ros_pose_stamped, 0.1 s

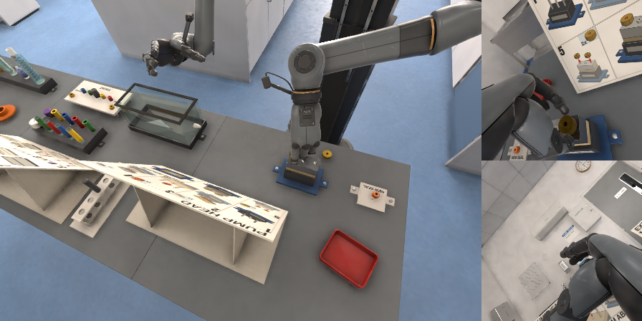R 472 -253 1078, 29 94 16, 84 -34 42, 96, tips 17 -13 122, 29 106 123, 6 107 125, -18 107 121. L 445 75 894, -1 1 -100, -81 -59 0, 18, tips 13 -22 123, 26 -69 125, 6 -44 66, -13 -41 59. Base. Camera 783 196 1420, -39 -37 -85, -58 81 -8
right_pose: {position: {x: 0.4719, y: -0.2527, z: 1.0778}, orientation: {x: -0.424, y: -0.488, z: -0.699, w: 0.306}}
right_gripper: {position: 0.0960}
right_thumb: {thumb_x: 0.0169, thumb_y: -0.0126, thumb_z: 0.1220}
right_index: {index_x: 0.0291, index_y: 0.1060, index_z: 0.1235}
right_middle: {middle_x: 0.0056, middle_y: 0.1069, middle_z: 0.1246}
right_ring: {ring_x: -0.0180, ring_y: 0.1068, ring_z: 0.1211}
left_pose: {position: {x: 0.4446, y: 0.0745, z: 0.8943}, orientation: {x: -0.892, y: 0.453, z: 0.005, w: 0.002}}
left_gripper: {position: 0.0178}
left_thumb: {thumb_x: 0.0134, thumb_y: -0.0223, thumb_z: 0.1234}
left_index: {index_x: 0.0255, index_y: -0.0691, index_z: 0.1248}
left_middle: {middle_x: 0.0056, middle_y: -0.0440, middle_z: 0.0658}
left_ring: {ring_x: -0.0133, ring_y: -0.0409, ring_z: 0.0587}
base: {forward: 0.0000, left: 0.0000, turn_left: 0.000}

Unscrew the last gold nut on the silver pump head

right_pose: {position: {x: 0.4732, y: -0.2538, z: 1.0769}, orientation: {x: -0.425, y: -0.487, z: -0.699, w: 0.306}}
left_pose: {position: {x: 0.4471, y: 0.0743, z: 0.8941}, orientation: {x: -0.753, y: 0.658, z: 0.003, w: -0.003}}
left_gripper: {position: 0.0114}
left_thumb: {thumb_x: 0.0171, thumb_y: -0.0277, thumb_z: 0.1234}
left_index: {index_x: 0.0255, index_y: -0.0652, index_z: 0.1248}
left_middle: {middle_x: 0.0056, middle_y: -0.0441, middle_z: 0.0750}
left_ring: {ring_x: -0.0134, ring_y: -0.0403, ring_z: 0.0672}
base: {forward: -0.0001, left: 0.0001, turn_left: 0.000}
